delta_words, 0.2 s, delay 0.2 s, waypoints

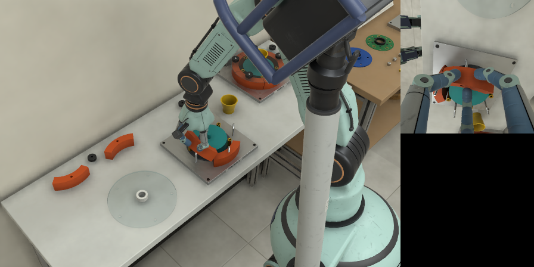R -4 996 926, 0 100 4, -45 -4 89, 29, tips 0 -21 146, 19 10 147, -23 13 147. Base. Camera 1932, 0 72 69, 100 -1 0

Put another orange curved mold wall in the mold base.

R down 1 tipaway 0 close 11t500506499i493496498m506496498 B500500500
